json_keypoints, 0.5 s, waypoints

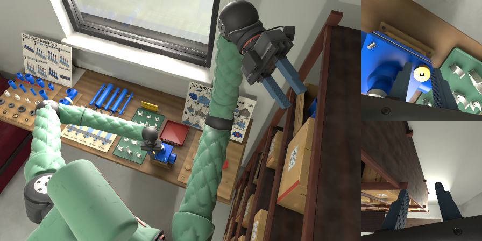R 423 -305 1091, -63 -76 -13, 4 -19 98, 40. L 574 179 115, 0 0 -100, -37 93 0, 31. Base. Camera 46 -250 1482, 49 23 -84, 44 -90 1
{"right": {"points": [498.9, -213.5, 1106.3, 421.9, -299.3, 1061.2, 424.1, -311.1, 1120.5]}, "left": {"points": [574.3, 178.4, 234.8, 564.9, 202.2, 114.8, 583.8, 155.0, 114.7]}, "base": [0.0, 0.0, 0.000]}

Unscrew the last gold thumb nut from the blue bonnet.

{"right": {"points": [498.7, -213.6, 1106.2, 421.7, -299.4, 1061.2, 423.9, -311.1, 1120.5]}, "left": {"points": [574.4, 178.8, 234.7, 592.1, 196.6, 114.7, 556.7, 160.2, 114.8]}}
